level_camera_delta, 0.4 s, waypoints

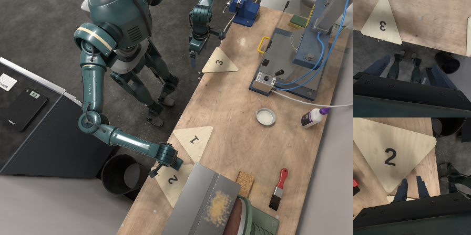R -92 829 94, -1 100 0, -85 0 52, 24. L 51 663 559, 0 100 0, -47 0 -88, 110. Camera 1752, -8 93 36, 100 8 0

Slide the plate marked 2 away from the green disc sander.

R475514452500494500500 L500500500
